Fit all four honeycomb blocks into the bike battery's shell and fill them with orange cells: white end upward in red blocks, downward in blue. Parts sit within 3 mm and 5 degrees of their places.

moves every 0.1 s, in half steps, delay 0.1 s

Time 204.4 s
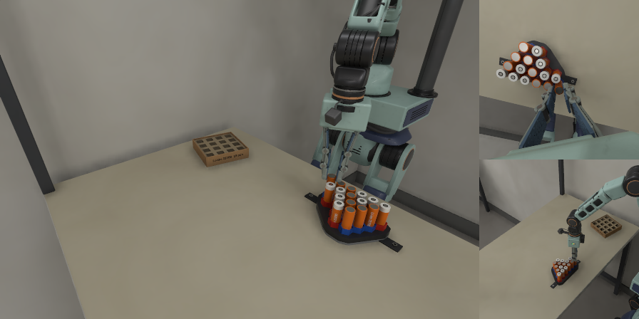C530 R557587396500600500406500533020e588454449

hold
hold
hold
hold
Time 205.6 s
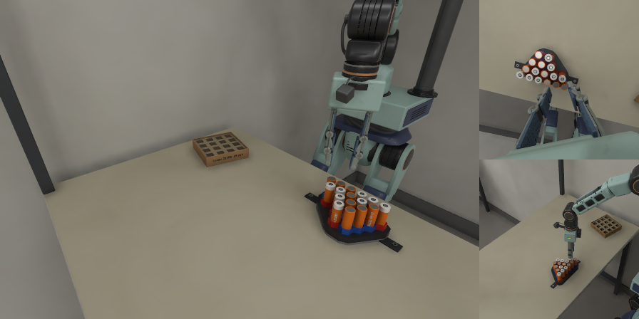C530 R559573388500600500406500533046e591451452

R531480404
R532486402
R532490407
R528492421
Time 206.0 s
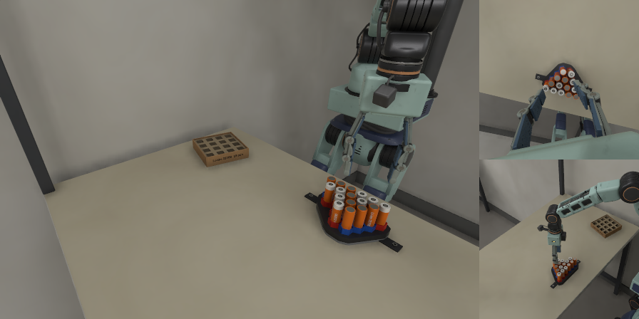C530 R567569368500600500406500533070e593457442

R521494435
R514496455
R510498473
R505498489
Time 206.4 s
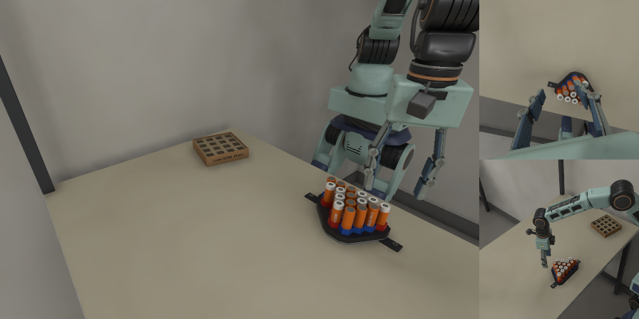C530 R571567355500600500406500533070e594464433

hold
hold
hold
hold
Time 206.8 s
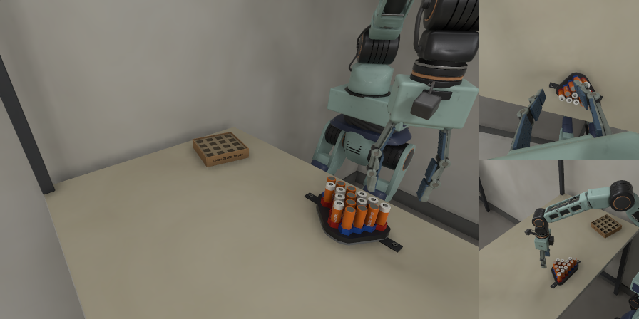C530 R571567354500600500406500533070e594464433

hold
hold
hold
hold
